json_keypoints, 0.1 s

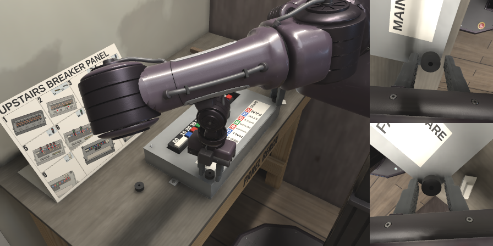R 264 -220 904, -1 0 -100, 74 -67 0, 36. L 265 197 906, 0 0 -100, -99 -16 0, 36. Base. Camera -24 693 1572, 45 -61 -65, -81 -59 -1
{"right": {"points": [265.2, -219.3, 1024.0, 243.4, -201.1, 904.0, 285.3, -238.7, 903.9]}, "left": {"points": [264.9, 197.3, 1025.8, 236.9, 192.3, 905.9, 292.6, 201.3, 905.8]}, "base": [0.0, 0.0, 0.000]}

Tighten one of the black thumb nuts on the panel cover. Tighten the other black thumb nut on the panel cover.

{"right": {"points": [263.0, -218.7, 1023.5, 234.9, -213.5, 903.6, 289.9, -225.6, 903.4]}, "left": {"points": [264.0, 195.9, 1025.4, 242.0, 177.7, 905.5, 286.0, 213.0, 905.4]}, "base": [-0.1, 0.2, 0.000]}
